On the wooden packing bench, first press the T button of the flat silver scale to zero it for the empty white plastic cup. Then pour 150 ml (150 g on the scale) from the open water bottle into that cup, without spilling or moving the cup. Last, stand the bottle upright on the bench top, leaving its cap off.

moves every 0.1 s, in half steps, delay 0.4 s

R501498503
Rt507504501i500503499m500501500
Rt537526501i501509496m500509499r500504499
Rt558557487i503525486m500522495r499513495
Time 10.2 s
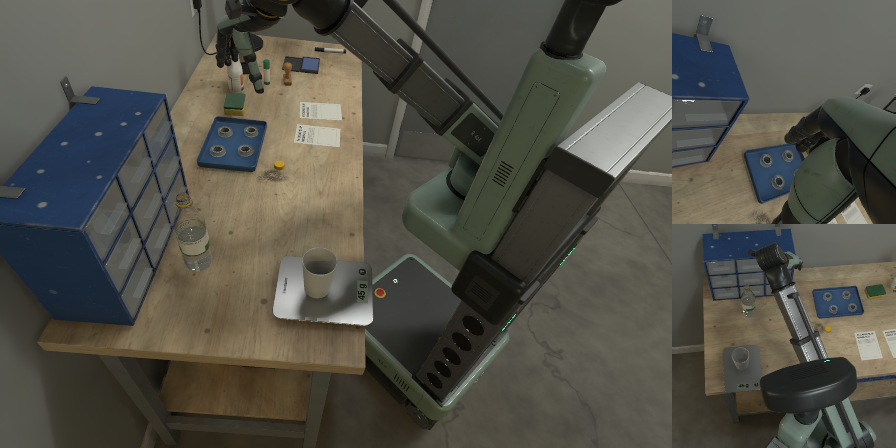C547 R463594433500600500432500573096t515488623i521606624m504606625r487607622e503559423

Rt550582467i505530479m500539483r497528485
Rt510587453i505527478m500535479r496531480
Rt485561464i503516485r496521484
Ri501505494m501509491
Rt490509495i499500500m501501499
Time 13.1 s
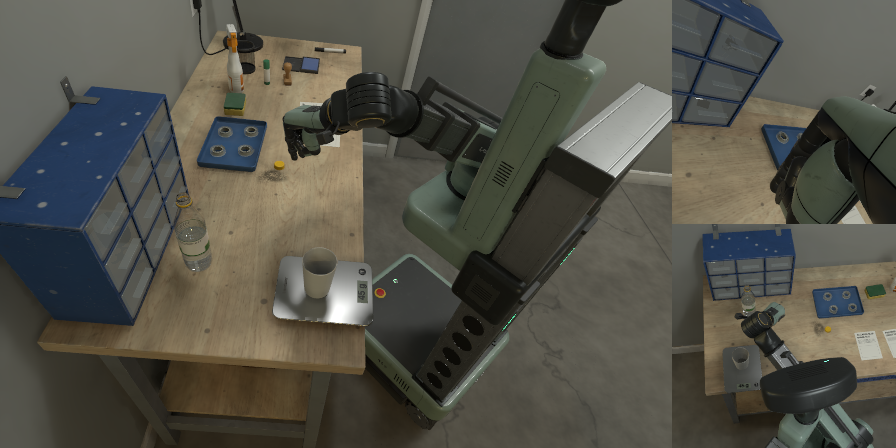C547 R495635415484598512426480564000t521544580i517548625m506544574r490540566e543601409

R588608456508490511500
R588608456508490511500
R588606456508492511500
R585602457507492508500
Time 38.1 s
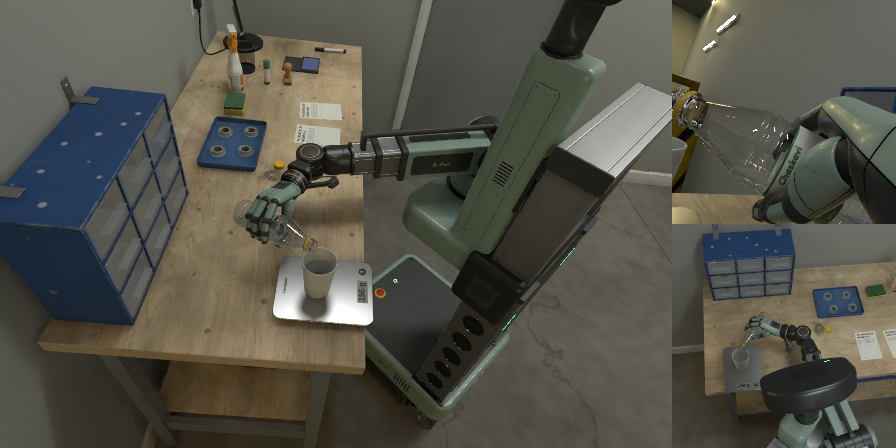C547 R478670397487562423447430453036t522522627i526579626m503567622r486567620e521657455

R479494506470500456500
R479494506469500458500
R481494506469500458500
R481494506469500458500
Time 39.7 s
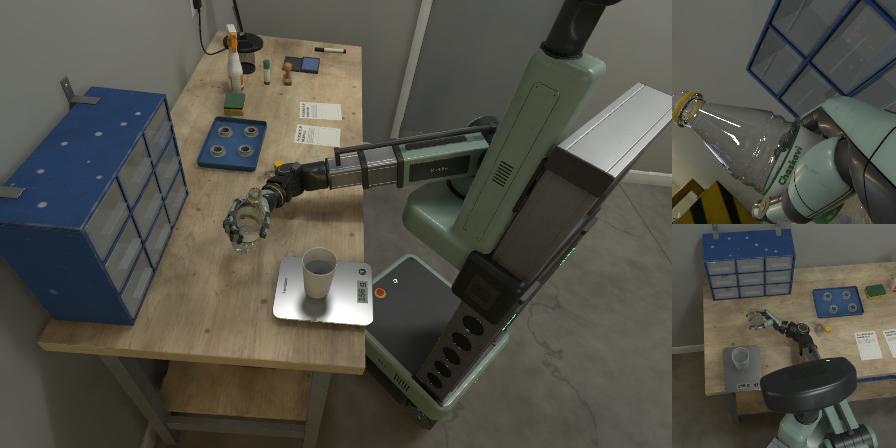C547 R468668397517496402402485484036t522523627i526579626m503567622r486567620e510672455

R498516504495500493500
R499512502
hold
R501502503
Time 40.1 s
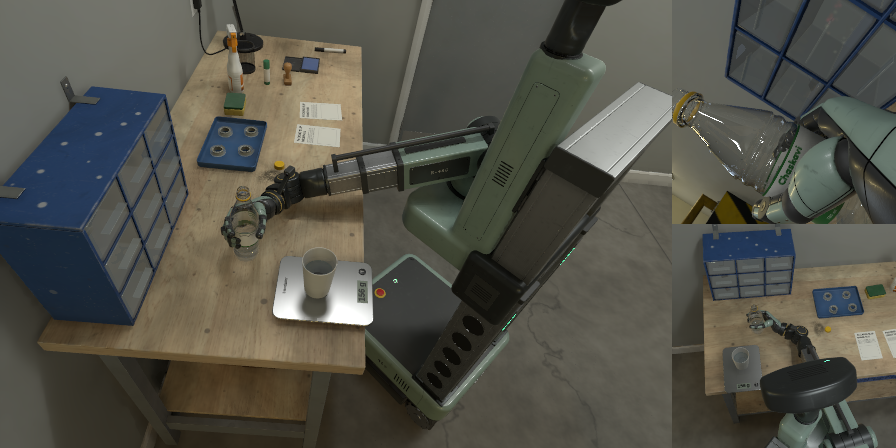C547 R466670397516485402401495484036t522523627i526579626m503567622r486567620e509677454

R501500503
hold
hold
Rt494492499i501512500m500510500r500511500
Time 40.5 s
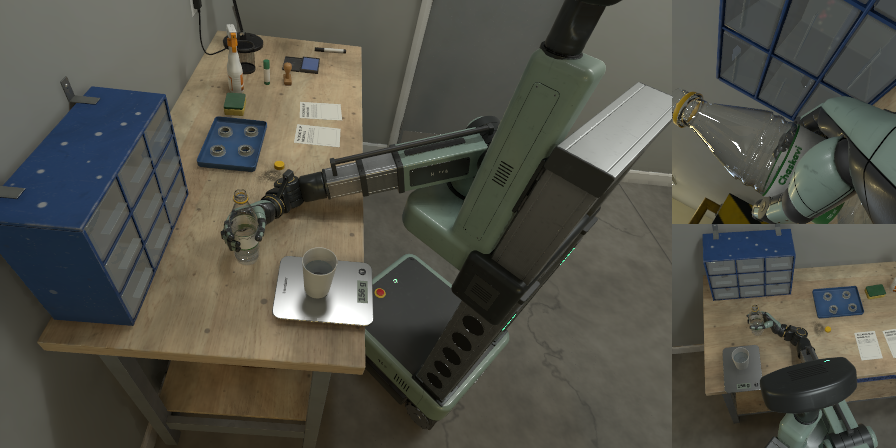C547 R466672397516484403401497484036t522523627i526579626m503567622r486567620e509678454

Rt491469496i501514500m500512502r500517503
Rt490466496i502517498m499517504r500517502
Rt494469495i502517497m499517503r499517501
Rt496482494i499516496m500517501r500517499
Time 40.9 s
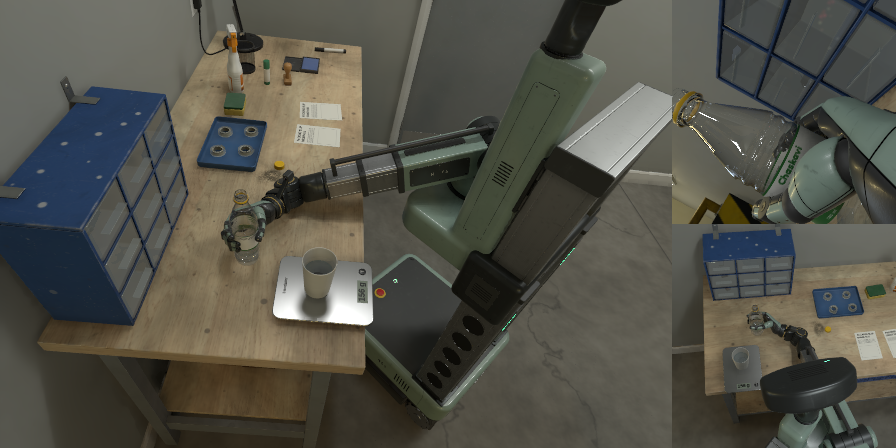C547 R466672397516484403401496484038t522522627i526582626m503569622r486569620e509678454

Rt497491496i496511497m501518499r501517498
Rt498499499i495508497m502518498r501514498
Rt499503501m502515498r501510499
Ri498504499m501510499r501507500
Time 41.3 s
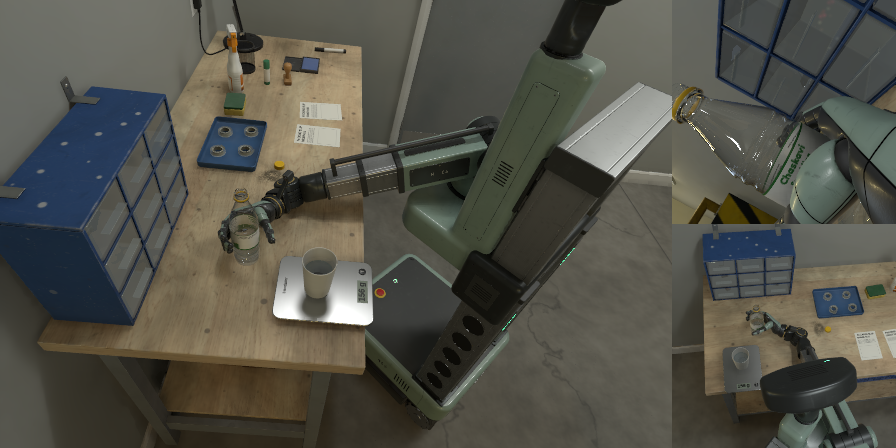C547 R466672397516484403401497484096t511484621i528605624m502591626r485592622e509678454

Rt500502501m500507500r501506500
Ri499503499r500506499
Ri500503498r500504499
hold
